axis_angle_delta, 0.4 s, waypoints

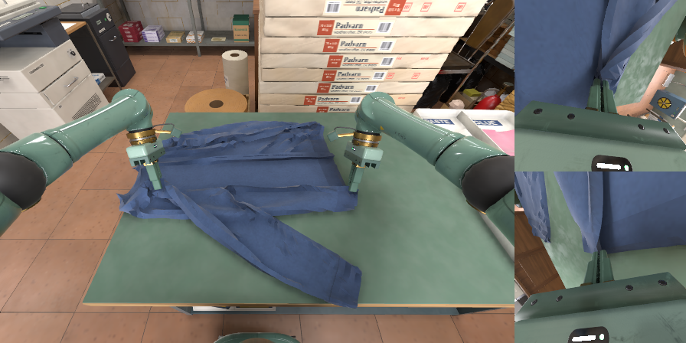R 503 -271 858, -52 12 -85, 85 -1 -53, 2. L 508 280 864, -52 -15 -84, -85 -6 53, 2. Base. Head 0 50. Camera 153 0 1343, 64 0 -77, 0 -100 0

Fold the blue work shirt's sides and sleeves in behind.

right position: 0.5 0.8 -0.6; rotation: -0.43 0.90 0.12 0.1; gripper: 0.1
left position: 0.6 -0.9 -0.7; rotation: 0.50 0.64 0.58 0.1; gripper: 0.1
base: 0.0 0.0 0.0
